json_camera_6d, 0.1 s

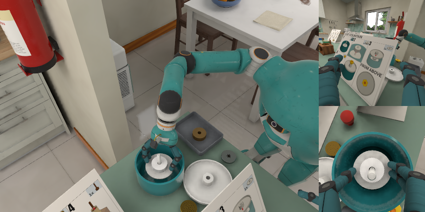R 2 193 915, -13 88 47, -89 -30 33, 73, tips 0 -45 145, 12 44 147, -12 47 146. L 347 279 625, -97 -9 24, 23 -75 62, 126, tips 0 75 145, 12 -74 147, -12 -74 147. Base. Camera 1743, -5 -68 -73
{"right": {"position": [0.002, 0.193, 0.915], "rotation": [-0.428, 0.376, -0.822, -0.895, -0.303, 0.328], "gripper": 0.073, "thumb": [0.000, -0.045, 0.145], "index": [0.012, 0.044, 0.147], "middle": [-0.012, 0.047, 0.146]}, "left": {"position": [0.347, 0.279, 0.625], "rotation": [-0.123, -0.652, -0.748, 0.227, -0.752, 0.618], "gripper": 0.126, "thumb": [0.000, 0.075, 0.145], "index": [0.012, -0.074, 0.147], "middle": [-0.012, -0.074, 0.147]}, "base": [0.000, 0.000, 0.000]}

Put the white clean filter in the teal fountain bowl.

{"right": {"position": [0.002, 0.181, 0.902], "rotation": [-0.427, 0.376, -0.822, -0.895, -0.301, 0.328], "gripper": 0.072, "thumb": [0.000, -0.046, 0.145], "index": [0.012, 0.045, 0.147], "middle": [-0.012, 0.043, 0.147]}, "left": {"position": [0.347, 0.279, 0.625], "rotation": [-0.123, -0.652, -0.748, 0.227, -0.752, 0.618], "gripper": 0.126, "thumb": [0.000, 0.075, 0.145], "index": [0.012, -0.074, 0.147], "middle": [-0.012, -0.074, 0.147]}, "base": [0.000, 0.000, 0.000]}
